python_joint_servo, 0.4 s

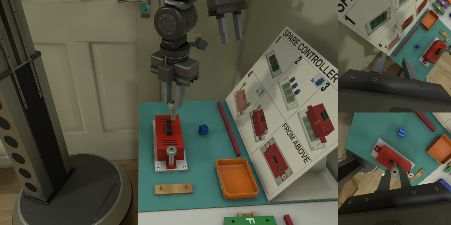R joints 87 10 -117 87 -62 -1 -83, 519 -104 948, 0 0 -100, 94 -33 0, 24. L joints 68 30 -67 89 -73 -24 -84, 621 154 1033, 33 -29 -90, -66 -76 1, 44. Torso joints 888. Base. Camera 683 -672 1354, -24 76 -60, 95 31 2
right.servo_j([1.527, 0.172, -2.047, 1.516, -1.087, -0.017, -1.453])
right.gripper.move(0.024)
left.servo_j([1.183, 0.522, -1.177, 1.551, -1.279, -0.420, -1.470])
left.gripper.move(0.044)
torso.move(0.888)
base.move(0.000, 0.000, 0.000)

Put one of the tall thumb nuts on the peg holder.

right.servo_j([1.519, 0.305, -2.042, 1.395, -1.086, 0.029, -1.401])
right.gripper.move(0.000)
left.servo_j([1.183, 0.522, -1.177, 1.550, -1.279, -0.420, -1.470])
